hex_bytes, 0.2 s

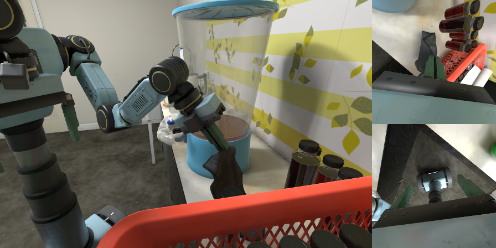R -263 164 291, 0 100 0, -55 0 -83, 110. L 81 235 406, 58 81 -9, 69 -54 -47, 3. Camera 1224, -1 40 92, 100 3 0

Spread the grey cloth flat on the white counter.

80080080080080080000087CA1677965A81277BFF4
